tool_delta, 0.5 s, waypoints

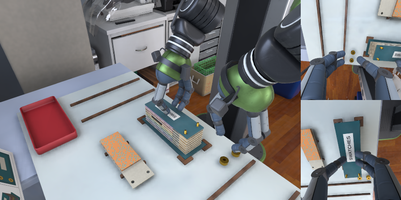R 46 340 425, 0 100 0, 81 0 59, 19, tips 0 -19 145, 12 18 146, -12 18 146. L 148 309 288, 0 100 0, -60 0 80, 28, tips 0 23 145, 12 -22 146, -12 -22 146. Base. Camera 446, -2 60 80, 100 3 0

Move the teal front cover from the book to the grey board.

R498500503500500500554t500473500i500527500m500527500 L519505520500500481501t500500500i500501500m500500500 B500500500
